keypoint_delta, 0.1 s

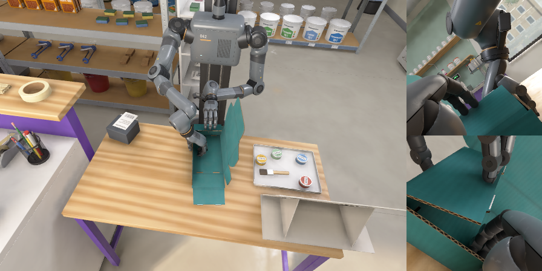R -6 931 770, -15 99 0, 99 15 -3, 26, tips 17 24 123, 25 65 124, 6 68 124, -14 63 121. L 51 862 867, -1 75 -66, -1 66 75, 71, tips 17 -2 123, 28 -90 124, 6 -90 124, -16 -90 121. Base. Camera 1752, 3 73 68, 100 -3 0

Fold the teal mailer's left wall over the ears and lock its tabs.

R500503500495500501504502501t500501500i500503501m500500500r500500500 L499500486503506521502525517t500499500i500500500m500500500r500500500 B500500500
